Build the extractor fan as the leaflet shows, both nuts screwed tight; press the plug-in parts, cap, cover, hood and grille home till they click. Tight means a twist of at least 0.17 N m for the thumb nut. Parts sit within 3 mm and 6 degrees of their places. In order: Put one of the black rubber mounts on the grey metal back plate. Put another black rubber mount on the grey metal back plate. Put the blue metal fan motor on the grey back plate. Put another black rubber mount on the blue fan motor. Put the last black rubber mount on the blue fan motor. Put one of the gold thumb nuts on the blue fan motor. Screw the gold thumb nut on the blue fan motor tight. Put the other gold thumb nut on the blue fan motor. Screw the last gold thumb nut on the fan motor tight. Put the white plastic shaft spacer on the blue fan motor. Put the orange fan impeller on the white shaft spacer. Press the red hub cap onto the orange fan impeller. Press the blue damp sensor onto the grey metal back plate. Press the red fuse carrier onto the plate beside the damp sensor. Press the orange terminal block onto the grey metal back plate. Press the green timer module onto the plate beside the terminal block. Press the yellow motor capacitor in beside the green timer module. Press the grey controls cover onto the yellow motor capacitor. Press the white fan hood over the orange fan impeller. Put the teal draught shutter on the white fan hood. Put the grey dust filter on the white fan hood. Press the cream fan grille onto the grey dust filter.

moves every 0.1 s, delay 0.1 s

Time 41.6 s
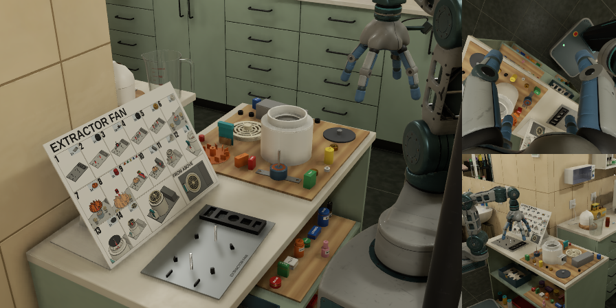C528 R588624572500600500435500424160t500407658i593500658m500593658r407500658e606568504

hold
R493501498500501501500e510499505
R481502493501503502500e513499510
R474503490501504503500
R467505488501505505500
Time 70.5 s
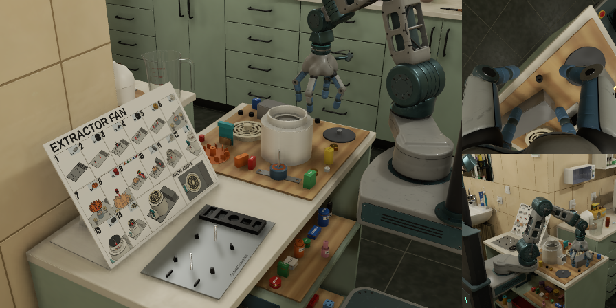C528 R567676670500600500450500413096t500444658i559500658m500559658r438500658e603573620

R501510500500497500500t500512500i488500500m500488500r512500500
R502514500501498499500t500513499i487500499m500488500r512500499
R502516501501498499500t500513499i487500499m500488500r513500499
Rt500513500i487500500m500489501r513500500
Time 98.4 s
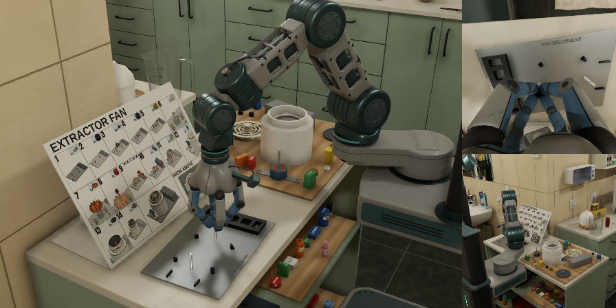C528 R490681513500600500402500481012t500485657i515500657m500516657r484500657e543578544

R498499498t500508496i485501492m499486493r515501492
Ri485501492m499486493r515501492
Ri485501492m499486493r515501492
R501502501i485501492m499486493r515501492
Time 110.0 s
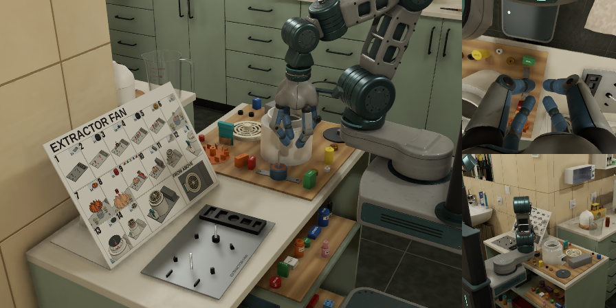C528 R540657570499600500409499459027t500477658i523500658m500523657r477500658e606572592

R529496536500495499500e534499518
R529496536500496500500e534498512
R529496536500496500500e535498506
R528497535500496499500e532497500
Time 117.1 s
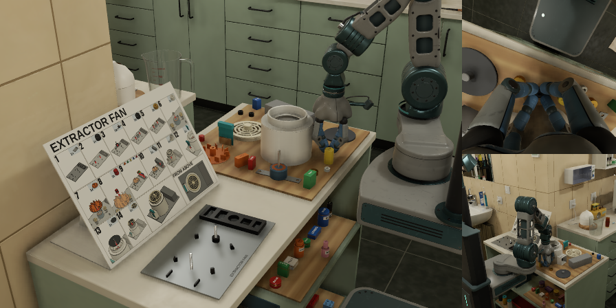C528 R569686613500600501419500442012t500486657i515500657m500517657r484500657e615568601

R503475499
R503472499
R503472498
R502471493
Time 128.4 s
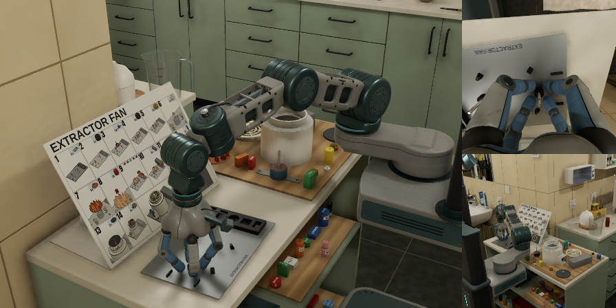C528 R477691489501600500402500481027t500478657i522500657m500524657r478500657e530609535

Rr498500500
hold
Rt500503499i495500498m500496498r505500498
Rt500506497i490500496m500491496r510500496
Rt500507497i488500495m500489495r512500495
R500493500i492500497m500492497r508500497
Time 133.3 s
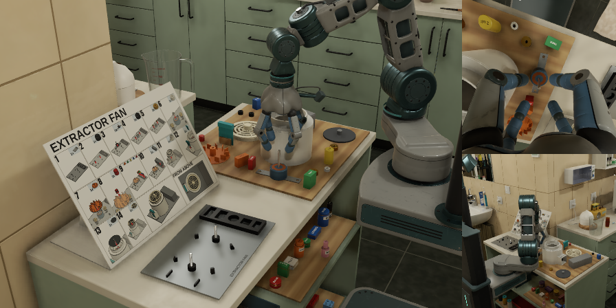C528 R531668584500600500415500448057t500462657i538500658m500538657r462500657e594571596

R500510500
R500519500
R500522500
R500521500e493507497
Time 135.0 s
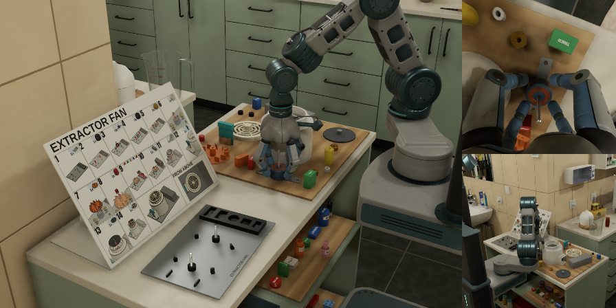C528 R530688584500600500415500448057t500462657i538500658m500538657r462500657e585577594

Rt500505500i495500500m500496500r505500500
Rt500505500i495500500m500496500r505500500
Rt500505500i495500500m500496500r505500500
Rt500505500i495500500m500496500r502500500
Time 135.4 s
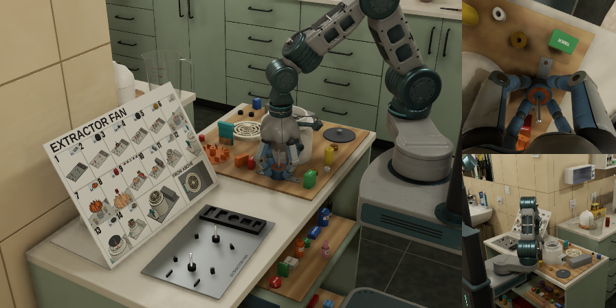C528 R530688584500600500415500448047t500468657i533500658m500534657r467500657e585576594

Rt500502499i495500498m500496499r505500498
Rt500508496i486500494m500487495r514500494
Rt500514494i478500490m500478491r523500490
Rt500516493i476500488m500476489r525500488
Rt500515494i476500489r524500489
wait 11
R500496500
R500493500499500500500
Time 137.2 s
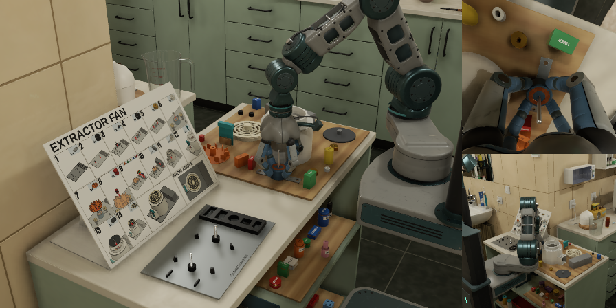C528 R530688584500600500415500448041t500471657i530500657m500531657r469500657e585577594

R500492500
R500492501
R500491500
R500490500
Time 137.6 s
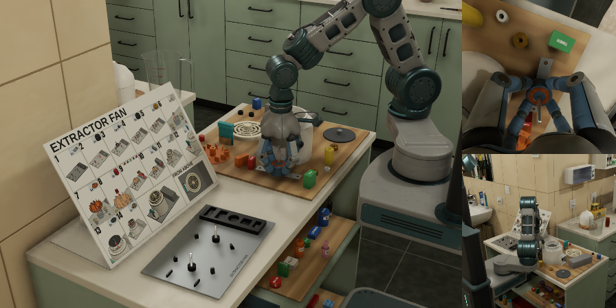C528 R530685584500600499415500448041t500471657i530500657m500531657r469500657e586576594

R500484499
R500477498
R500473497
R499475498
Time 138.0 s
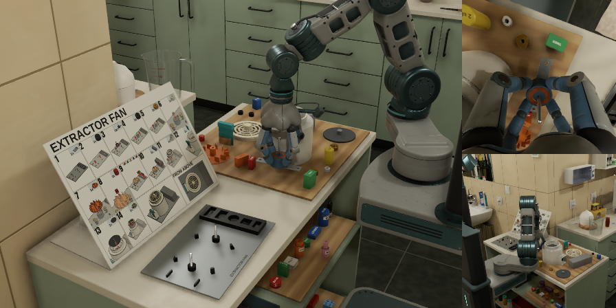C528 R530677584500600499415500448041t500471657i530500657m500531657r469500657e590574595

R499484499
hold
hold
hold
hold
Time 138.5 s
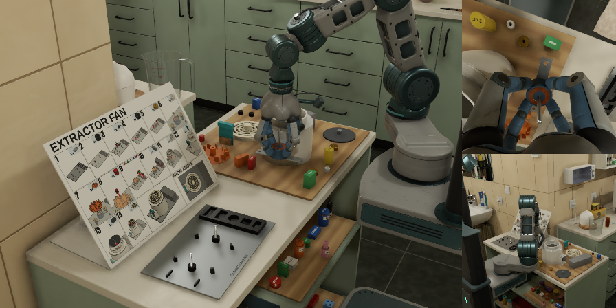C528 R530672583500600499415500448041t500471657i530500657m500531657r469500657e592572595

hold
R500500500
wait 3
R494496486500497500500
R487493473500493501500
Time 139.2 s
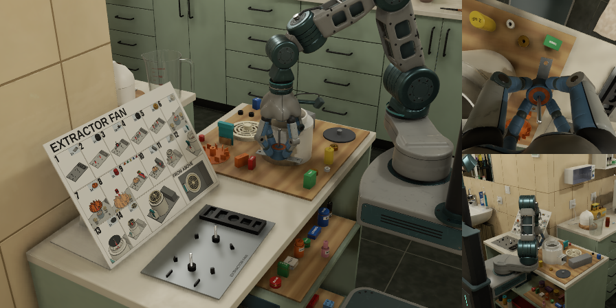C528 R530672583500600499415500448041t500471657i530500657m500531657r469500657e592572595

R484492467501491501500
R485492469501491500500
R485491469500491500500
R485492470500490500500
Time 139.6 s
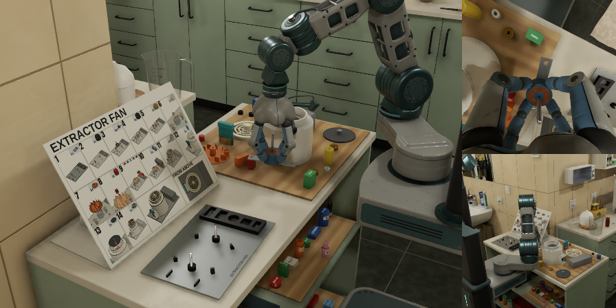C528 R524669571500600500421500438041t500471657i530500657m500531657r469500657e586573591

R485495473500488500500
R486497476500486500500
R486499477500485500500
R487499477500484501500e486508488
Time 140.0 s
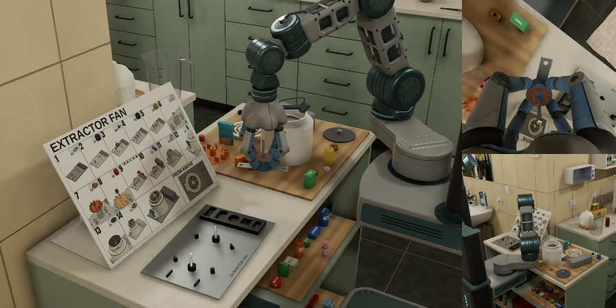C528 R518667559500600500434500425041t500471657i530500657m500531657r469500657e579574586

R487500478500484501500
R487500478499485500500
R486500478499485500500
R486500478500485500500
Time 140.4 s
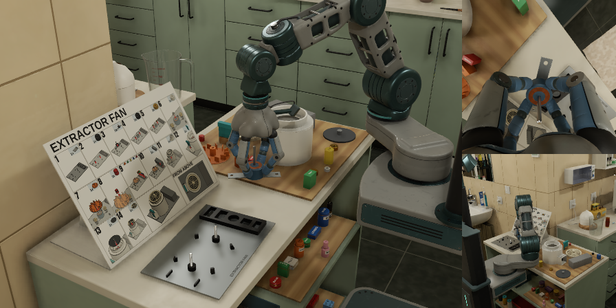C528 R512667549500600500453500412041t500471657i530500657m500531657r469500657e572578581

R487499478500485501500
R486500477500485501500
R487500478500484500500t500514494m499476489
R487500478500484500500
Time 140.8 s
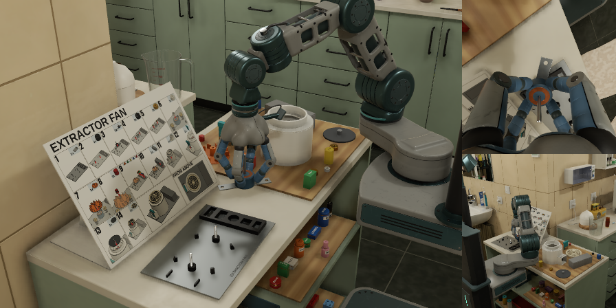C528 R506668540500600500474500403041t500471657i530500657m500531657r469500657e565580575

R487500477500485501500
R487499477500485501500
R488499477500485500500
R487500478500485500500
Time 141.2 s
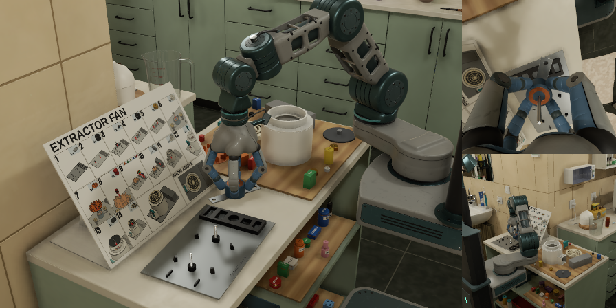C528 R500668530500600500498500400041t500471657i530500657m500531657r469500657e558583569

R487500477500485501500m499476489
R487500477500485501500m499476489
R487501478500486500500m499476489e487512485
R487502479499489500500m499476489
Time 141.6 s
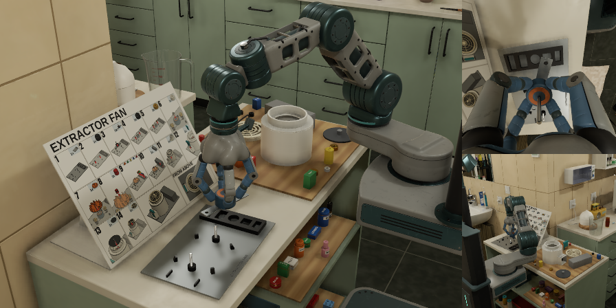C528 R495668520500600500520500402041t500471657i530500657m500531657r469500657e551586561

R488503480499490501500m499476489
R488503480500490501500m499476489
R488504480500490500500m499476489
R487504479500490500500m499476489
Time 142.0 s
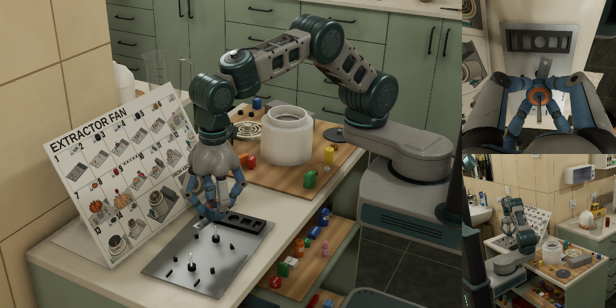C528 R489670511500600500536500407041t500471657i530500657m500531657r469500657e545591555

R487503480500489501500m499476489
R489503481500490501500m499476488
R493504488500494500500m499476488
R498506495m498476489
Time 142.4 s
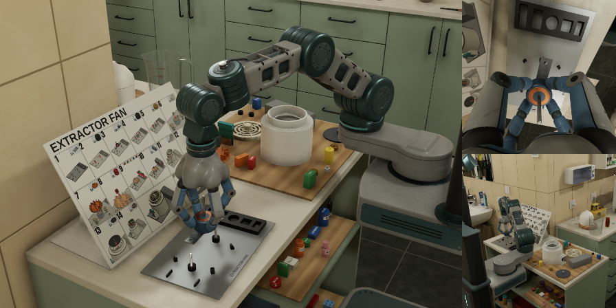C528 R484672503500600500550500414041t500471657i530500657m500531657r469500657e539596547

R500506500m498476489
R501505501m498476489
R500502500m498476489
Rm498476489
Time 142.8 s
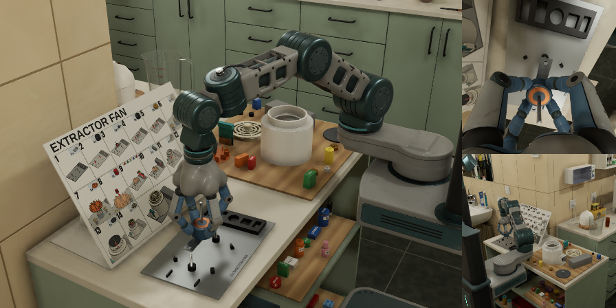C528 R483675501500600500552500414041t500471657i530500657m500531657r469500657e538597546

Rm498476489
Rm498476489
Rm498476489
Rm498476489
Rm498476489
Rm498476489
Rm498476489
R501501500m498476489
R501503501m498476489
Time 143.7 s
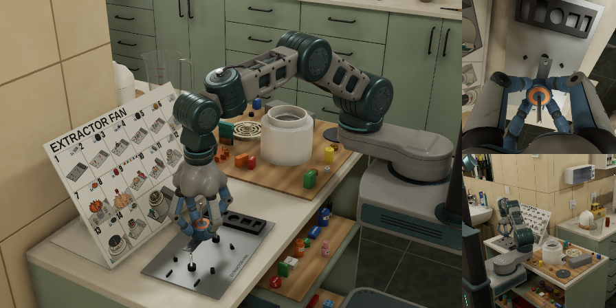C528 R483675501500600500552500414041t500471657i530500657m500531657r469500657e538597546

R501504501m498476489
R501503501499500501500m498476489
R501503500m498476489
R500502501m498476489
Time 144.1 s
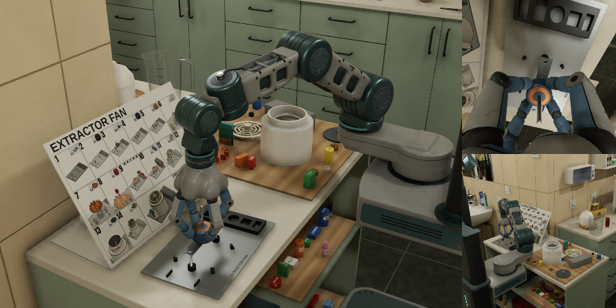C528 R483677501499600500552500415041t500471657i530500657m500531657r469500657e539598546

R500502500m498476489
Rm498476489
Rm498476489
Rm498476489
Rm498476489
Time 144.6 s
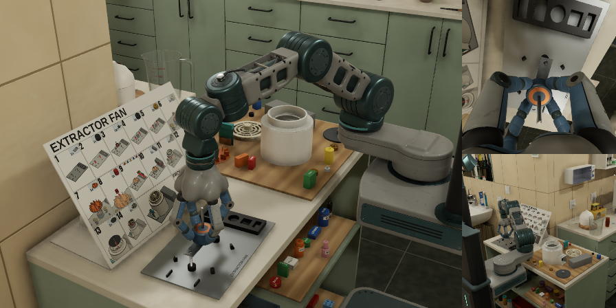C528 R483678501499600500552500414041t500471657i530500657m500531657r469500657e539598546

Rm498476489
Rm498476489
Rm498476489
Rm498476489
Rm498476489
R500499500500499500500m498476489
Rm498476489
R501500500m498476489
R501501501m498476489
Rm498476489
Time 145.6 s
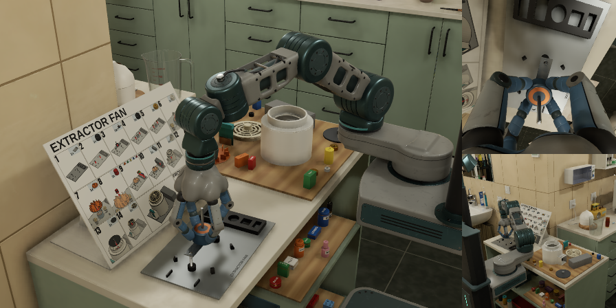C528 R483678501499600500553500415041t500471657i530500657m500531657r469500657e539598546

R500501500m498476489
Rm498476489
R500501500m498476489
Rm498476489
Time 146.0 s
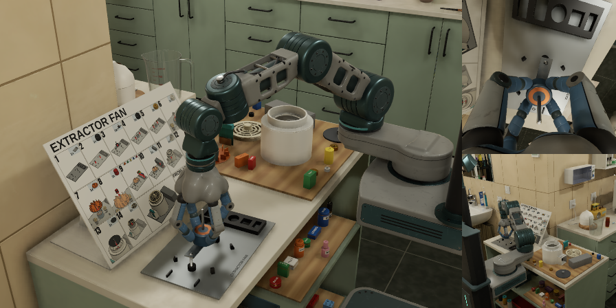C528 R483679501499600500553500415041t500471657i530500657m500531657r469500657e538598546

R501500500m498476489
R501500500m498476489
R500501500m498476489
R500501500m498476489
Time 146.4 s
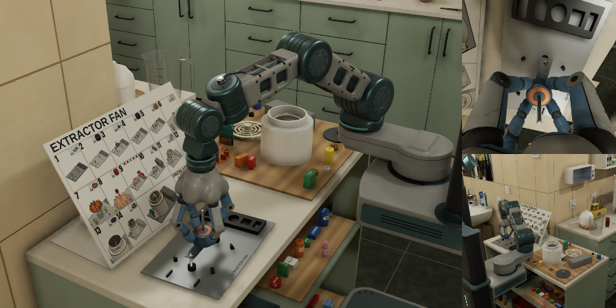C528 R483680501499600500553500415041t500471657i530500657m500531657r469500657e538598546

R500502500m498476489
R501503500m498476489
R500504500m497476489
R500504500m497476489
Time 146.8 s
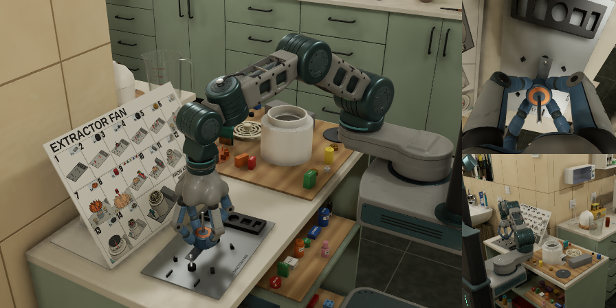C528 R483681501499600500553500415041t500471657i530500657m500531657r469500657e538599546

R500504500m497476489
R501504500m497476489
R500504500m497476489
R500504500m497476489
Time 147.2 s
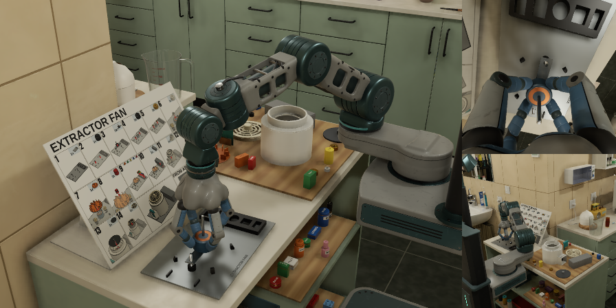C528 R483683501499600500553500415041t500471657i530500657m500531657r469500657e538600546

R500503500m497476489
Rm497476489e500505501
R500501501m497476489
R500501501t500513495m497476489
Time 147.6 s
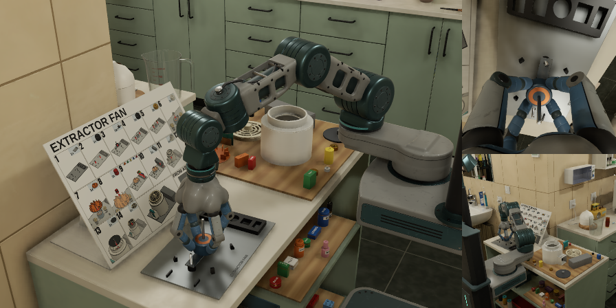C528 R483685501499600500553500415041t500471657i530500657m500531657r469500657e538601546

R500502500m497476489
R500501500m497476489
R500502500i477499489m497476489
R500503500i477499489m497476488
R500499500i477499489m497476488
Ri477499489m497476488
